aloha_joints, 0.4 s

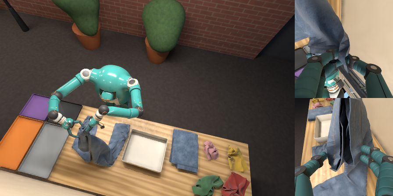R joints 83 50 -35 80 -72 76 -121, 560 -62 1190, 16 77 -62, 98 -21 0, 73, tips 0 -46 146, 12 44 147, -12 44 147. L joints 102 48 -42 87 -99 79 53, 575 26 1299, 58 -49 -65, 75 2 66, 0, tips 0 7 144, 12 -9 146, -12 -5 146. Torso joints 482. Base. Camera 836 486 2483, -48 -6 -87, -23 97 5
[1.782, 0.841, -0.740, 1.522, -1.733, 1.380, 0.921, 0.00, 0.000, 0.007, 0.144, 0.012, -0.009, 0.146, -0.012, -0.005, 0.146, 1.448, 0.878, -0.614, 1.393, -1.255, 1.334, -2.110, 0.58, 0.000, -0.046, 0.146, 0.012, 0.044, 0.147, -0.012, 0.044, 0.147, 0.482, 0.000, 0.000, 0.000]

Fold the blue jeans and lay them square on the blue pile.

[1.782, 0.843, -0.739, 1.524, -1.734, 1.380, 0.923, 0.00, 0.000, -0.015, 0.131, 0.012, 0.010, 0.137, -0.012, 0.014, 0.136, 1.436, 0.852, -0.630, 1.390, -1.276, 1.306, -2.113, 0.60, 0.000, -0.047, 0.146, 0.012, 0.046, 0.147, -0.012, 0.046, 0.147, 0.482, 0.000, 0.000, 0.000]
